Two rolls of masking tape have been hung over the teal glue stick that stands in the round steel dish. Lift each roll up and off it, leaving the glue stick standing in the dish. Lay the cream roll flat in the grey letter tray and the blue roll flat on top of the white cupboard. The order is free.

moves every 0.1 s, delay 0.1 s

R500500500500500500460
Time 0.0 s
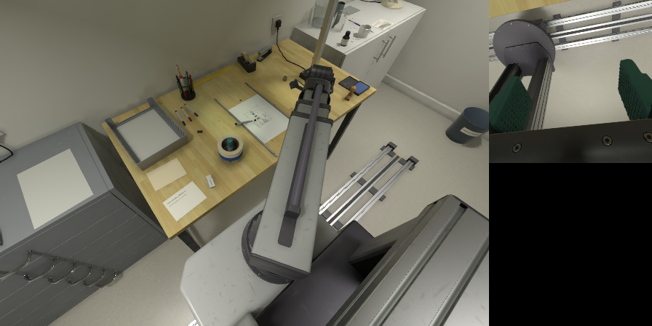C557 R553644393500600500578500563094e545596369

R494500501500500500460
R484500503500500500460
R470500505
R459500507500500500460
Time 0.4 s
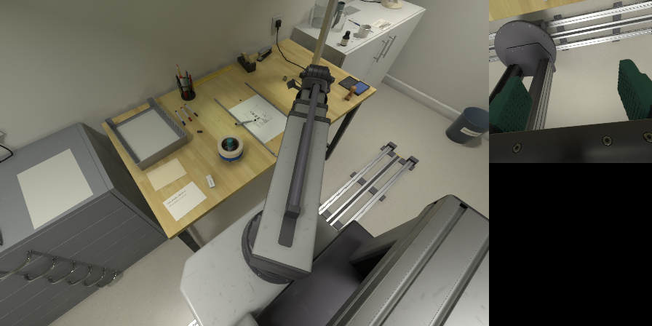C557 R548644394500600500578500563084e541596370

R451500508500500500460
R447500509500500500460
R445500509500500501465
R445500509
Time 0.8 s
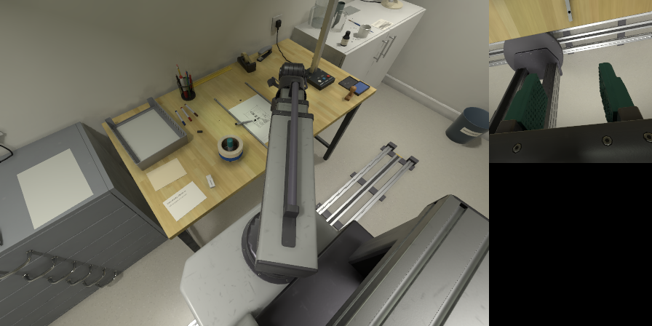C557 R529644397501600500578500562048e526596372

R444500509
R445500509
R444500509
R444500509
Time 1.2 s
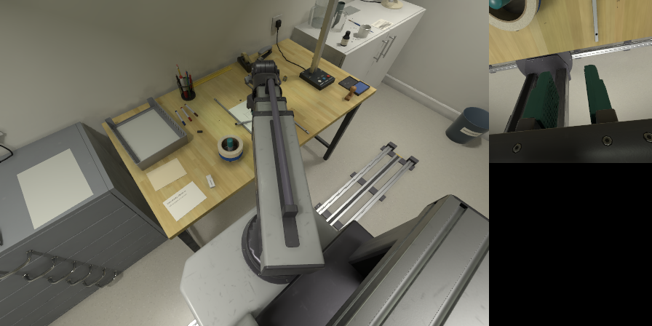C557 R508644400501600500578500563031e509596375

R448500509
R452500508
R461500507
R471500505
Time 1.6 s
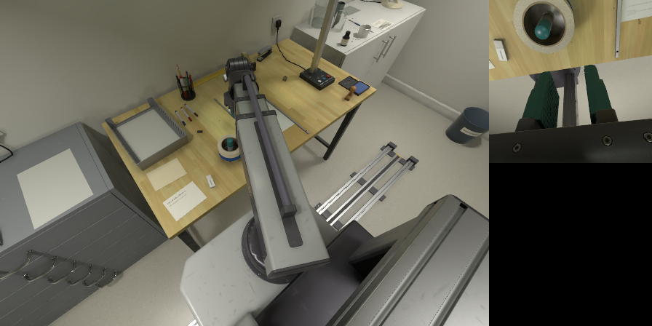C557 R489644403500600500578500563031e495596379

R483500503
R492500501
hold
hold
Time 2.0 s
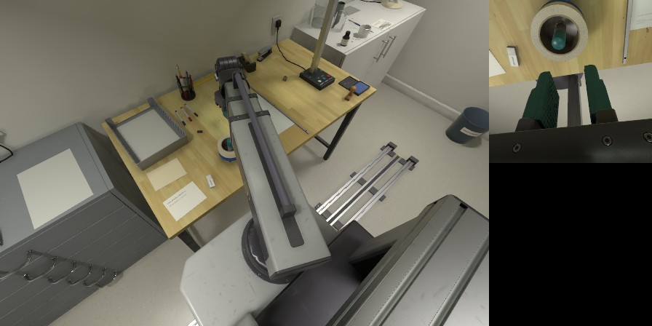C557 R485644404500600500578500563031e491596380

hold
R500502500
R500508500e500508500
R500517500e499517500
R500525500e499523500
R500532500e499526500
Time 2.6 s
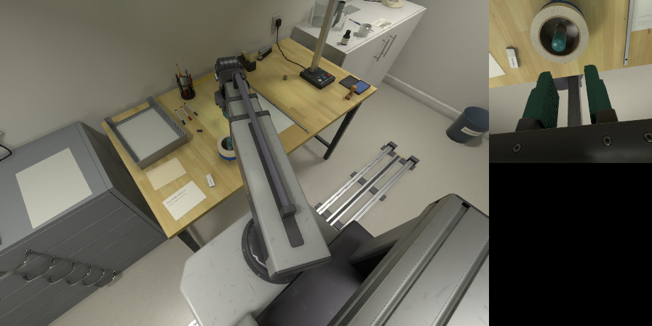C557 R485644404500600500578500563031e491597380

R500533500e500526500
R500532500e500525500
R500532500e500525500
R500532500e500525500
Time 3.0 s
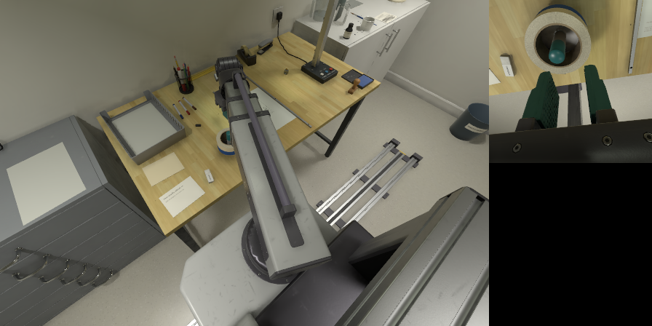C557 R485644404500600500578500563031e491597380

R500531500e500526500
R500527500e500526500
R500520500e499520500
hold
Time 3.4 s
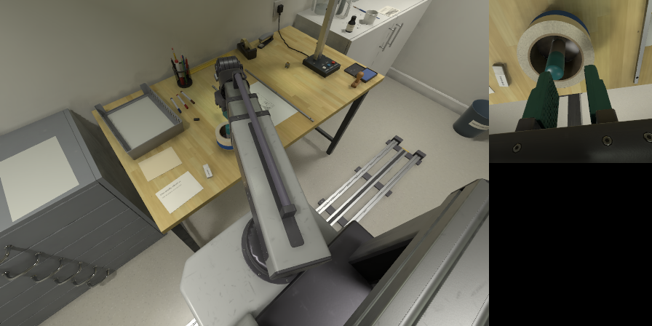C557 R485644404500600500578500563031e491596380

hold
hold
R512499502
R521500504
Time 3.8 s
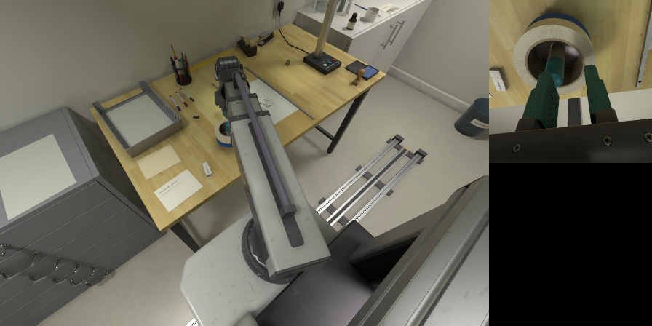C557 R485644404500600500578500563031e492596380

R520500503
hold
hold
hold
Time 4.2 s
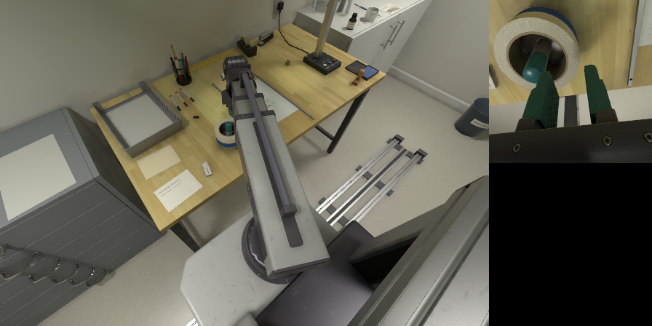C557 R491644405500600500578501563031e496596380

hold
R500502500
R500508500e500508499
R500517500e500517499
R500526500e500523500
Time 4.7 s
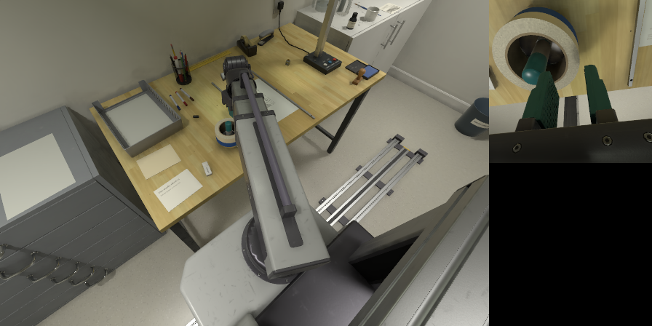C557 R491644405500600500578500563031e496596380

R500531500e500526499
R500532500e500526500
R500530500e500525500
R500525500e500525500
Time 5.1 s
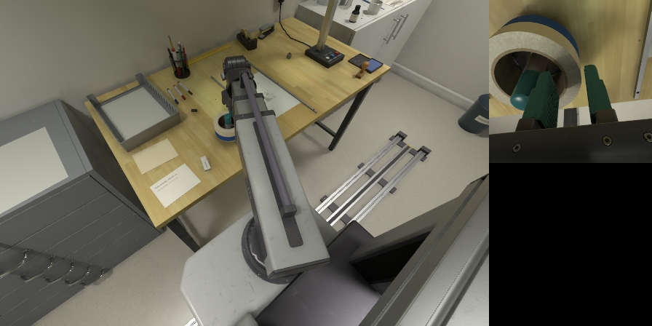C557 R491644405500600500578500563031e496596380

hold
R500506500
hold
hold
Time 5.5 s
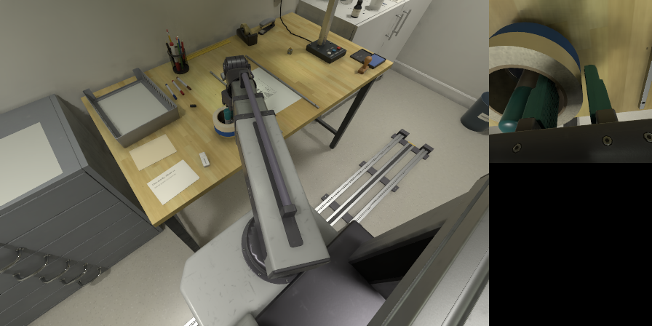C557 R491644405500600500578500563031e496596380

R500500500500500500492
hold
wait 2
R500500500500500500492
hold
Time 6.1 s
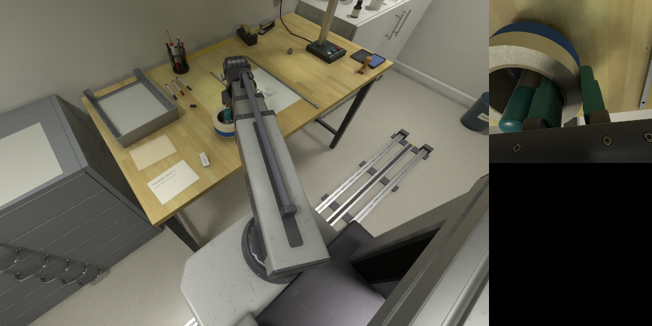C557 R491644405500600500578500563022e496596380

hold
hold
R500498500500500500492
R500492500e499492500
R500483500e500483500
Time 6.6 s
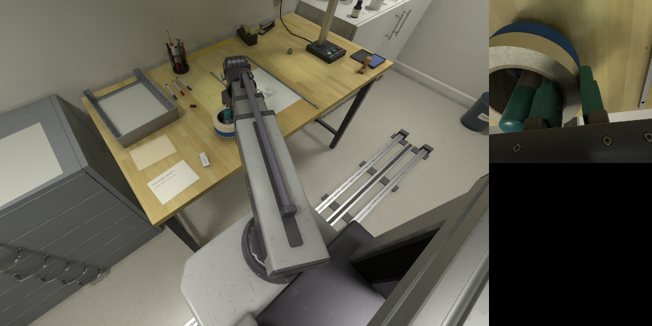C557 R491644405500600500578500563021e496596380

R500475500e500477500
R500469500e500474500
R500467500e500474500
R500468500e500474500
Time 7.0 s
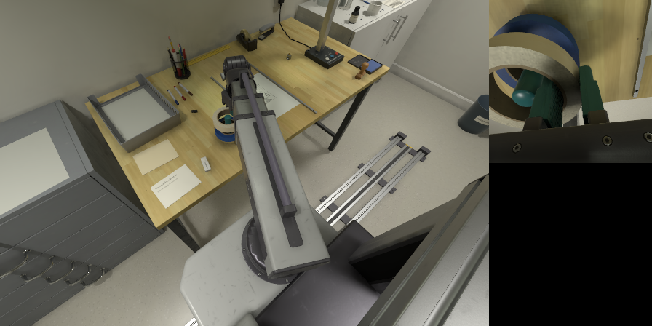C557 R491644405500600500578500563021e496596380

R500471500e500475500
R500479500e500479500
hold
hold
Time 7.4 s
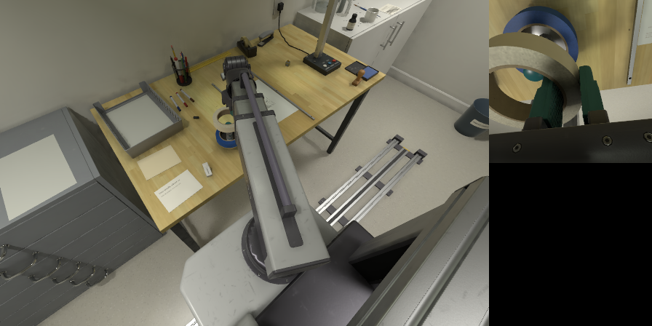C557 R491644405500600500578500563021e496596380

hold
R500500500
hold
R499500500
R490500503
R478500505
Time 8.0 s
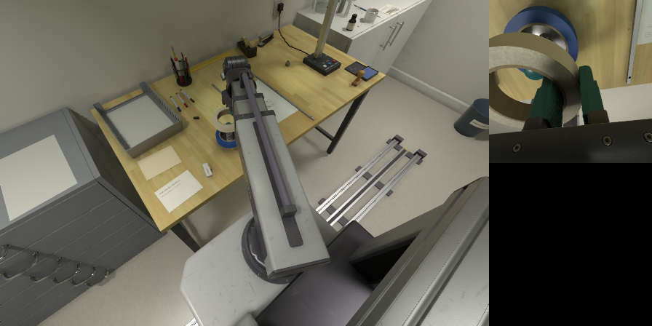C557 R491644405500600500578500563021e495596380

R464500509
R454500512
R446500514
R442500515
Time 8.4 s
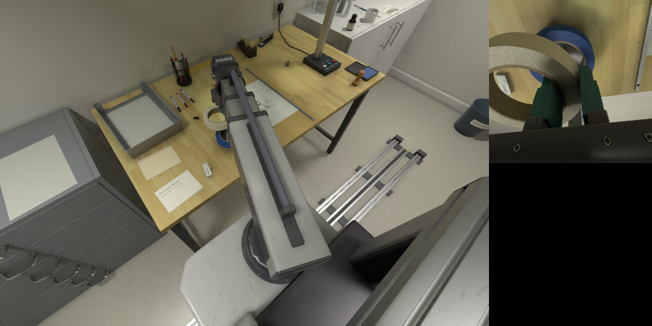C557 R477644408500600500578500562021e482596385

R440500515
R440500515
R441500515
R440500515
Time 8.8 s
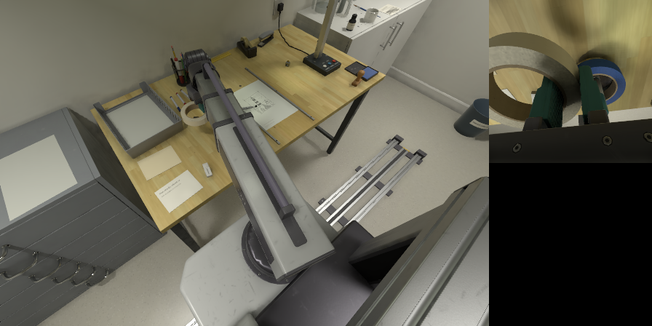C557 R454644414501600500578500563021e462596392

R441500515
R440500515
R440500515
R440500515
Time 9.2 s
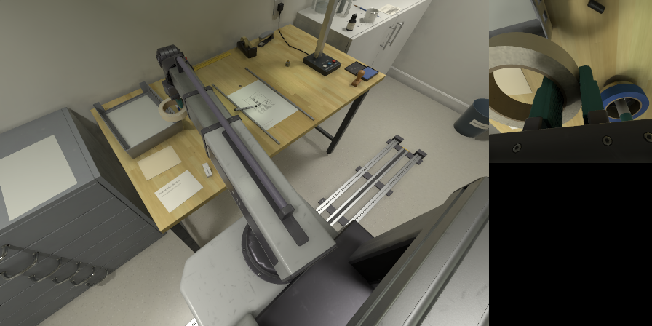C557 R432644419500600500578500562021e442596399

R441500515
R440500515
R440500516
R441500516
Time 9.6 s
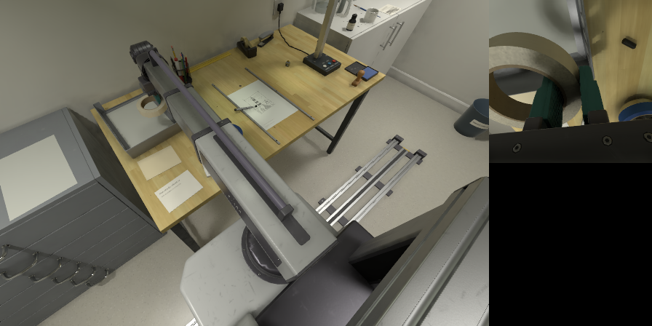C557 R409644425500600500578500562021e421596406

R446500514
R452500512
R463500509
R472500507
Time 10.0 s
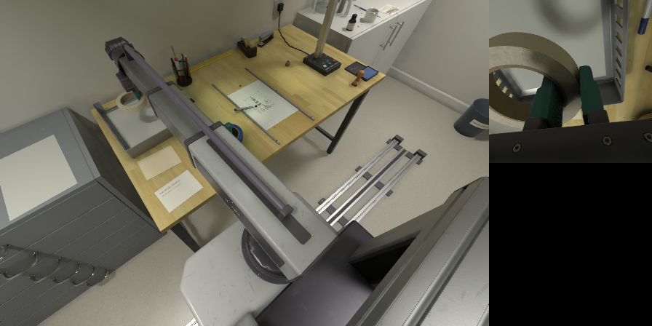C557 R390644430500600500578500562021e404596411

R485500504
R494500502
hold
hold
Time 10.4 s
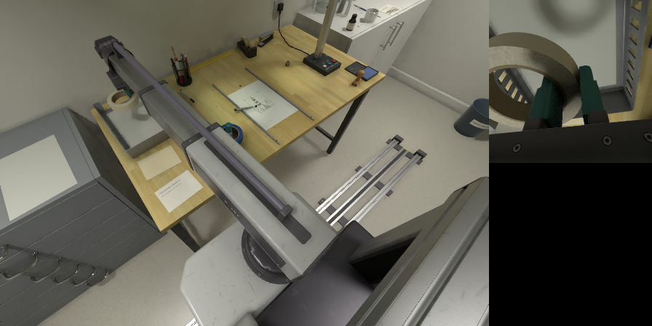C557 R384644431500600500578500563021e401596412

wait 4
R500501500
R500506500e500506501
R500514500e500514501
R500522500e500521501
R500529500e500525501
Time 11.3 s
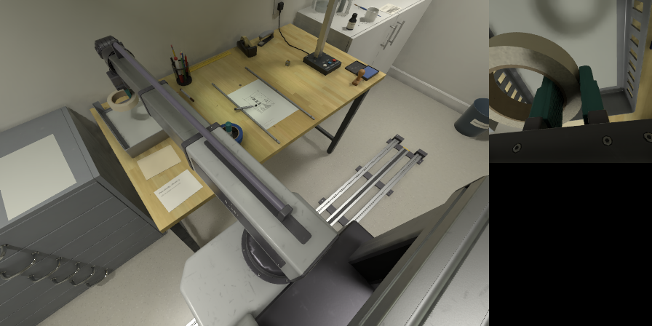C557 R384644431500600500578500563021e401597412

R500532500e500526501
R500532500e500526501
R500532500e500525501
R500532500e500525501
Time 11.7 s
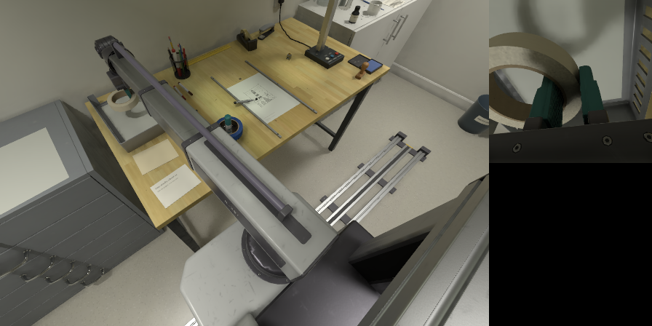C557 R384644431500600500578500563021e401597412

R500531500e500525501
R500531500e500525501
R500532500e500525500
R500530500e500526500
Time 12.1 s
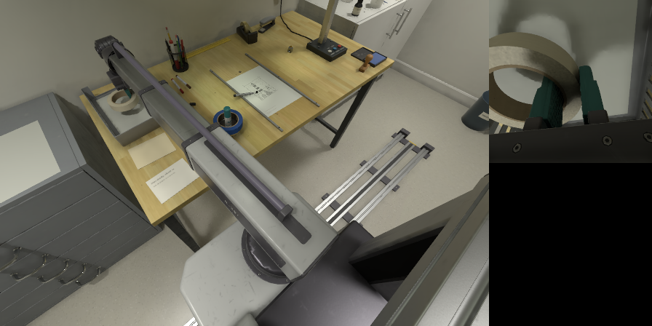C557 R384644431500600500578500563021e401597412

R500524500e500525500
R500516500e500516500
hold
hold
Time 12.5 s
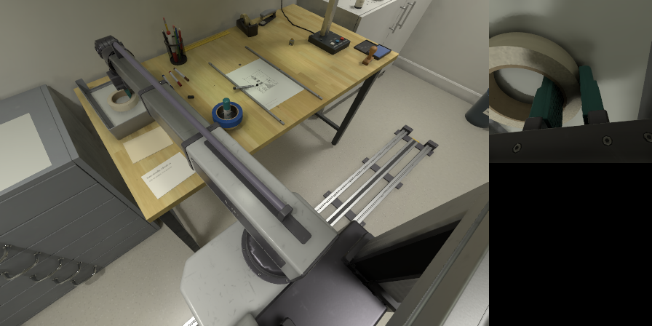C557 R384644431500600500578500563021e400596413

hold
hold
R500500500500499500515
R500500500500499500514
hold
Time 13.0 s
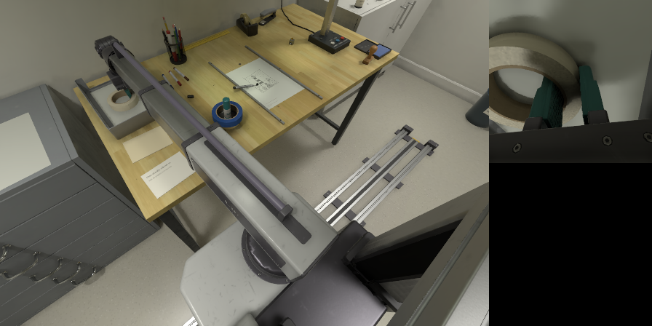C557 R384644431500600500578500563021e401596412

hold
R500500500
hold
hold
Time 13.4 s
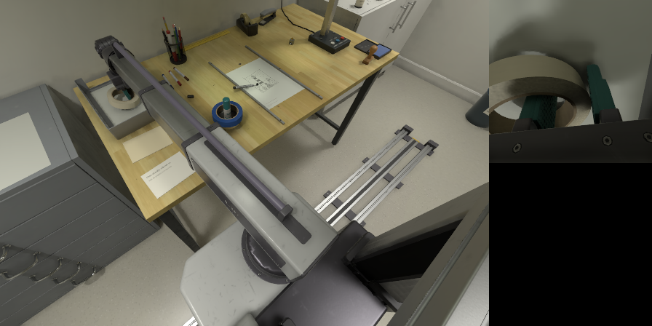C557 R384644431500600500577500563035e401596412

hold
hold
hold
hold
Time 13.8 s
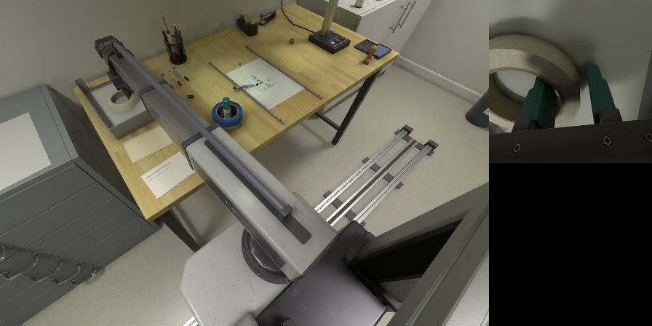C557 R384644431500600500577500563035e401596412

hold
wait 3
R500496500e499496501
R500489500e499489501
R500479500e499481501
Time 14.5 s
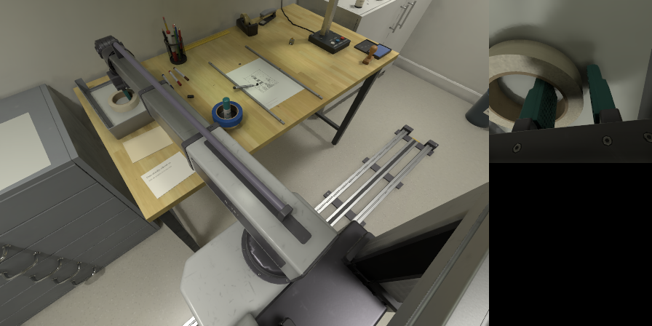C557 R384644431500600500577500563035e401595412

R500472500e499476501
R500466500e499474501
R500467500e499474501
R500467500e499475501
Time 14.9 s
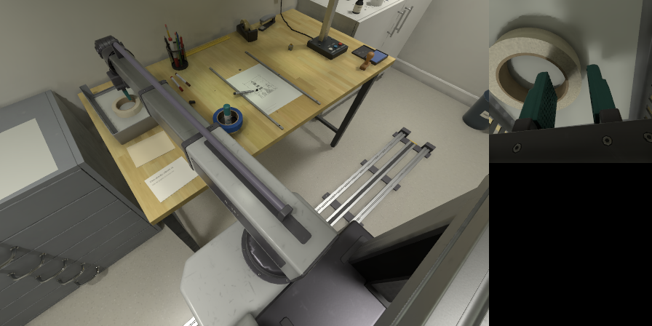C557 R384644431500600500577500563035e401594412

R500467500e499475501
R500468500e499475501
R500468500e499474501
R500468500e499474501
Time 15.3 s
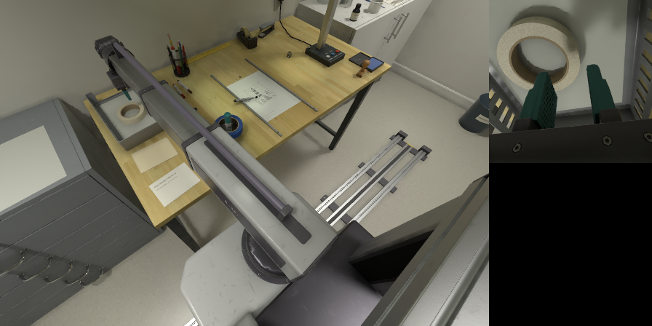C557 R384644431500600500577500563035e401594412

R500470500e499475501
R500476500e499476501
R500484500e499484501
hold
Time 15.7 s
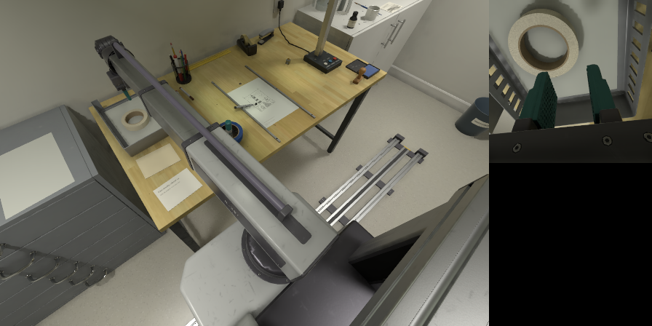C557 R384644431500600500577500563035e401595412

hold
R501501500
R510501497499500500500
R523500494499501501500
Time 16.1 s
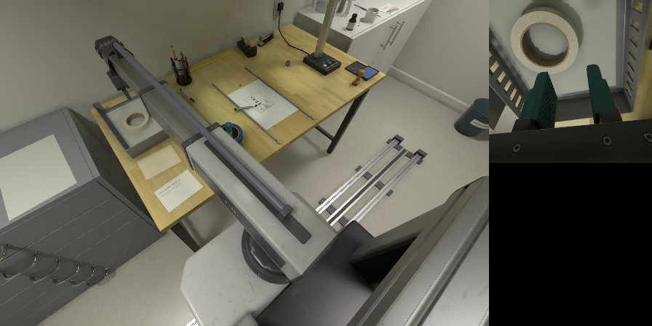C557 R384644431500600500577500563035e402596412

R537500490498501502500
R547499488498500503500
R554500486497500503500
R559500485497500503500
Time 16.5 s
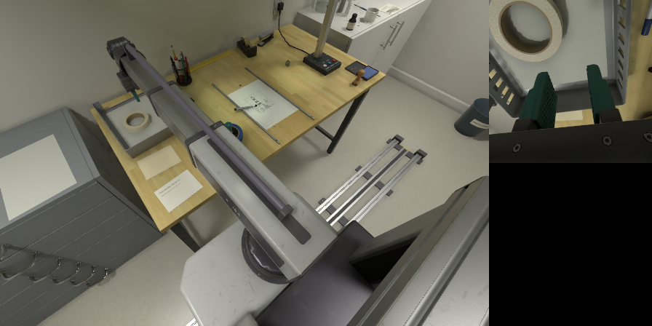C557 R399644427497600497578504563035e418596408

R559500485497500503500
R559500485498500503500
R559500485498500503500
R560499485498500503500
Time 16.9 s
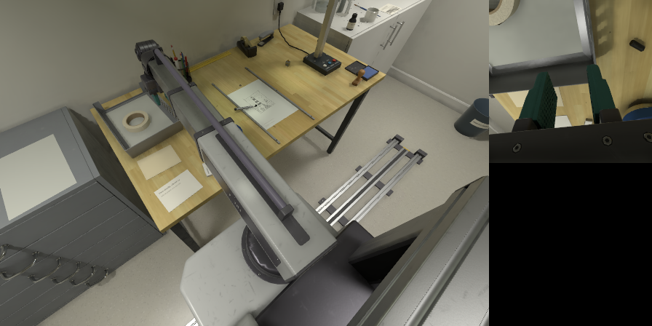C557 R421644422493600494577509563035e441596403

R560499485497500503500
R559499485497500502500
R559499485497500502500
R559499485497500502500
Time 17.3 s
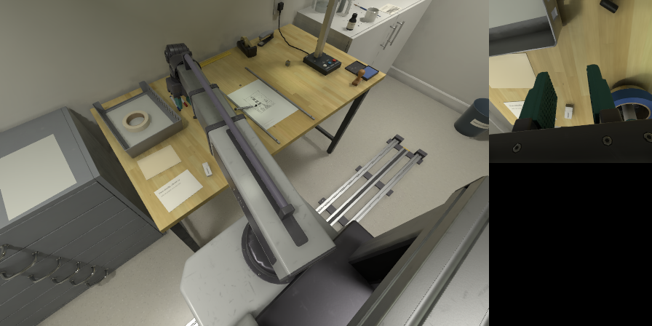C557 R443644416488599491577515562035e463596397

R559499485497500503500
R560498485497500503500
R560498485497500503500
R559499486498500502500
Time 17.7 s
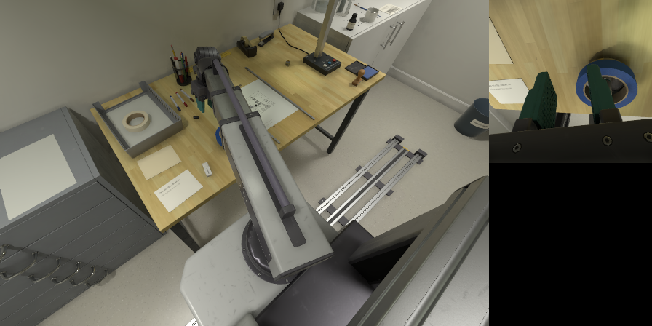C557 R466643410484598487576520562035e484596392

R554499486498500502500
R547499488498500502500
R537499491
R526499494498500501500
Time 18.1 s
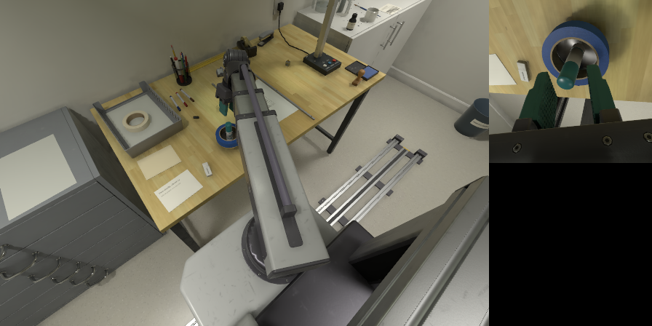C557 R486643405480597485575525561035e501596388

R514500497
R506500499
hold
hold
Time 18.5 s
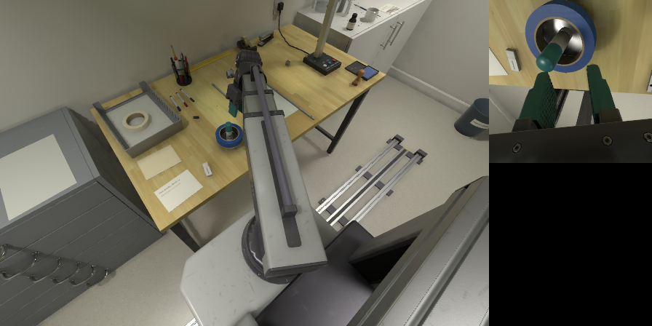C557 R491643404480596483575526561035e504596387

hold
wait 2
R500504500e499504500
R500512500e499511500
R500521500e499520500
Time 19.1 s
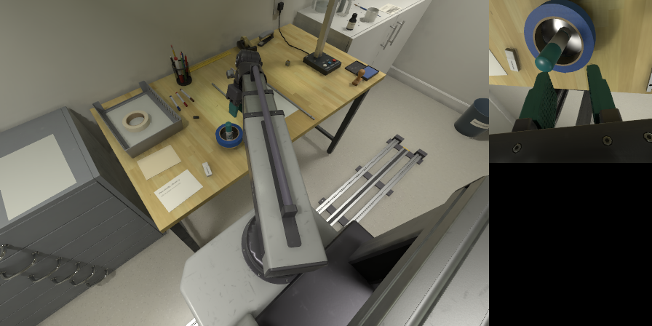C557 R491643404480597483575526561035e504596388

R500529500e499525499
R500533500e498526498
R500532500e498526499
R500532500e499525499
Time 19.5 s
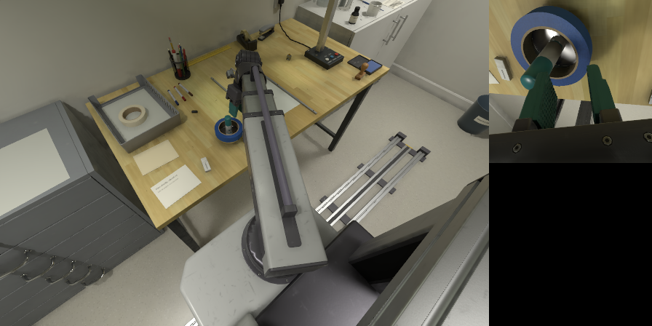C557 R491643404481597484575525561035e503596387

R500532501e499525500
R500531500e499525500
R500527500e500526500
R500520500e501520501
